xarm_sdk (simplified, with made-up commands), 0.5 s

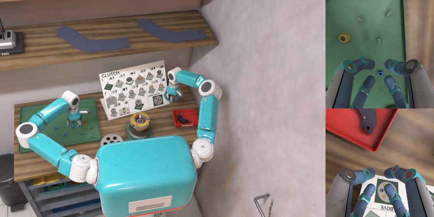R 576 -269 128, 0 1 -100, 34 94 1, 24, tips 0 -19 123, 19 0 123, 0 19 123, -19 0 123. L 479 316 109, 0 0 -100, -79 -61 0, 26, tips 0 20 123, 19 0 123, 0 -20 123, -20 0 123. Base. Camera -672 176 1555, 63 -20 -75, -21 -97 9
right.set_servo_cartesian([575.7, -269.1, 127.5, 179.5, -0.4, 160.0])
right.set_gripper_position(165)
right.move_thumb(0.0, -18.6, 123.0)
right.move_index(18.6, 0.0, 122.9)
right.move_middle(0.0, 19.2, 123.3)
right.move_ring(-18.8, 0.0, 123.0)
left.set_servo_cartesian([479.4, 316.1, 109.2, 179.7, 0.1, -52.4])
left.set_gripper_position(174)
left.move_thumb(0.0, 19.5, 123.3)
left.move_index(19.3, 0.0, 123.2)
left.move_middle(0.0, -19.6, 123.1)
left.move_ring(-19.6, 0.0, 123.3)
base.move(0.0, 0.0, 0.0)

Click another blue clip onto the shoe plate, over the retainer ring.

right.set_servo_cartesian([575.8, -269.1, 127.4, 179.5, -0.3, 160.0])
right.set_gripper_position(166)
right.move_thumb(0.0, -18.5, 122.9)
right.move_index(17.9, 0.0, 122.9)
right.move_middle(0.0, 18.9, 123.2)
right.move_ring(-18.7, 0.0, 123.0)
left.set_servo_cartesian([488.4, 387.6, 59.4, 179.9, 0.1, -52.4])
left.set_gripper_position(171)
left.move_index(19.5, 0.0, 123.3)
left.move_middle(0.0, -19.3, 123.4)
left.move_ring(-20.0, 0.0, 123.4)
base.move(-0.1, 0.0, 0.0)
